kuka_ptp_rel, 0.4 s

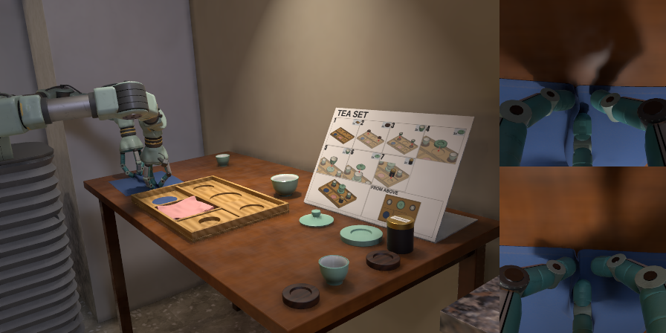R joints 94 23 -112 87 -98 70 71, 538 -61 17, 0 21 -98, -87 49 11, 17, tips 0 -16 146, 15 9 146, -14 8 147. L joints 91 33 -106 88 -103 76 61, 545 144 17, 0 -21 -98, 86 49 -10, 17, tips 0 17 146, 14 -9 146, -14 -8 147. Torso joints 303. Base. Camera -27 -1546 442, 53 81 -24, 82 -56 -7

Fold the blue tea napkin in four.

R: PTP_REL {A1 0.01, A2 0.33, A3 -0.05, A4 0.21, A5 -0.04, A6 -0.04, A7 -0.11}
R: GRIP(3.4)
R: SET_thumb({thumb_x 0.0, thumb_y 5.6, thumb_z 0.3})
R: SET_index({index_x -5.2, index_y -1.9, index_z 0.3})
R: SET_middle({middle_x 5.8, middle_y -2.4, middle_z 0.2})
L: PTP_REL {A1 -0.05, A2 0.20, A3 -0.02, A4 -0.13, A5 0.06, A6 -0.01, A7 -0.35}
L: GRIP(2.9)
L: SET_thumb({thumb_x 0.0, thumb_y -6.5, thumb_z 0.5})
L: SET_index({index_x -4.7, index_y 3.0, index_z 0.0})
L: SET_middle({middle_x 5.2, middle_y 3.4, middle_z 0.2})
